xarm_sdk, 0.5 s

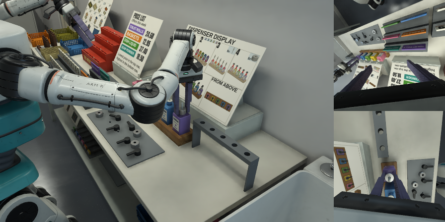R 504 -390 948, 1 0 -100, -87 49 0, 31. L 540 174 1090, 21 -60 -77, 41 77 -48, 128. Base. Camera -177 -895 1445, 66 55 -51, 64 -77 0
right.set_servo_cartesian([504.2, -390.3, 947.8, -179.8, 0.3, -119.6])
right.set_gripper_position(209)
left.set_servo_cartesian([539.7, 173.7, 1090.2, -148.2, 24.3, 166.1])
left.set_gripper_position(850)
base.move(0.0, 0.0, 0.0)

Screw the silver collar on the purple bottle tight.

right.set_servo_cartesian([504.2, -390.2, 947.9, -179.9, 0.4, -116.1])
right.set_gripper_position(322)
base.move(-0.1, 0.1, 0.0)
